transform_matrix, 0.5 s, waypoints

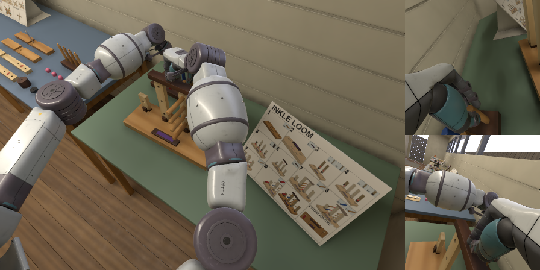R 800 413 1083, -11 34 -94, 24 92 31, 0, tips 17 59 149, 26 67 156, 9 56 79. L 943 546 896, 0 -1 -100, -69 72 0, 9, tips 21 -41 154, 34 -68 155, 9 -72 155. Base. Camera 479 -179 1637, 36 46 -81, 77 -64 -3
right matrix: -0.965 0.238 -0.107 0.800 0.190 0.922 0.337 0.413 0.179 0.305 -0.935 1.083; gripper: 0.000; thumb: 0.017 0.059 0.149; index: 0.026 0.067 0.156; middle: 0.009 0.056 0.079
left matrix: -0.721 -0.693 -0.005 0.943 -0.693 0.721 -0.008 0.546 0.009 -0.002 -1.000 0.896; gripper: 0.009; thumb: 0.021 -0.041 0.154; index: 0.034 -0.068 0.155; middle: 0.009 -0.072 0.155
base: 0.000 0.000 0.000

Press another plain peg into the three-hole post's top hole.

right matrix: -0.965 0.237 -0.109 0.804 0.191 0.926 0.326 0.417 0.178 0.294 -0.939 1.062; thumb: 0.024 0.078 0.141; index: 0.030 0.036 0.142
left matrix: -0.721 -0.693 -0.009 0.946 -0.693 0.721 -0.010 0.549 0.013 -0.001 -1.000 0.907; gripper: 0.000; thumb: 0.022 -0.054 0.150; index: 0.033 -0.065 0.153; middle: 0.008 -0.065 0.152
